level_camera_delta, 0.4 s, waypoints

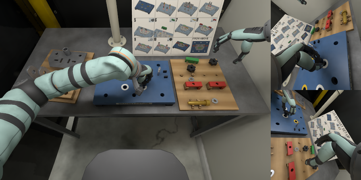R 315 316 324, 0 100 0, -64 1 76, 60, tips 13 3 104, 18 76 105, 3 76 105. L 35 431 286, 0 100 0, -71 0 -71, 20, tips 13 -23 104, 20 -55 105, 5 -55 105. Base. Head 0 50. Camera 509, 0 87 50, 100 0 0

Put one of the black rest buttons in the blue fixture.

R500500500500502500499t500500500i500500500m500500500 L498505500500500500485t500491498i499504499m501504499 B500500500
